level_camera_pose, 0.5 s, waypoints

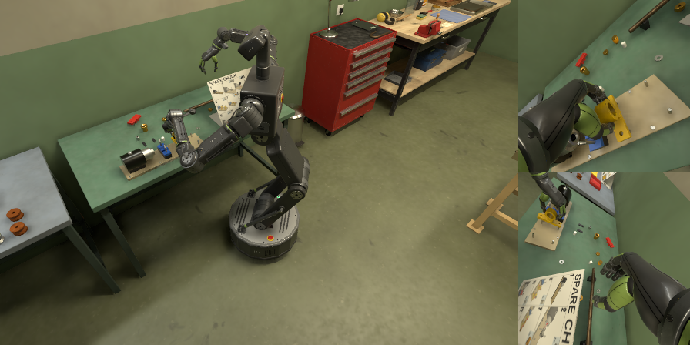R -292 827 1685, -1 100 0, -95 -1 -32, 48, tips 15 16 124, 21 78 125, 4 78 125, -12 78 121, -28 80 109. L -466 1033 1320, 0 100 1, 63 1 -78, 42, tips 15 -18 124, 24 -74 125, 6 -75 125, -10 -43 55, -22 -42 51. Base. Camera 1980, 0 71 71, 100 0 0
R427707671499600500405499468048t500500500i500500500m500500500r500500500l500500500 L384758580500600501563501422042t500500500i500500500m500500500r500500500l500500500 B500500500

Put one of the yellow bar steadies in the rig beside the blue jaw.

Rr500501500 L384761581501600501563500422027t502474493i499514497m500513496
